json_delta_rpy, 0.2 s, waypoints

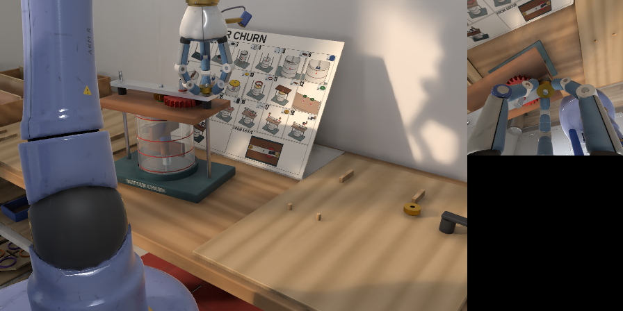R 469 170 213, 0 0 -100, -75 -66 0, 25, tips 0 -21 147, 18 10 147, -18 10 146. Base. Camera -228 -477 475, 71 59 -39, 64 -77 -1

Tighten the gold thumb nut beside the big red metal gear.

{"arm": {"position": {"x": 0.1, "y": -0.3, "z": -0.7}, "rotation": {"roll": 0.0, "pitch": 0.1, "yaw": 0.6}, "grip": 0.23, "thumb": {"thumb_x": 0.0, "thumb_y": -5.0, "thumb_z": 0.1}, "index": {"index_x": 3.9, "index_y": 2.6, "index_z": 0.0}, "middle": {"middle_x": -5.0, "middle_y": 2.5, "middle_z": 0.1}}, "base": {"forward": 0.0, "left": -0.3, "turn_left": 0.0}}
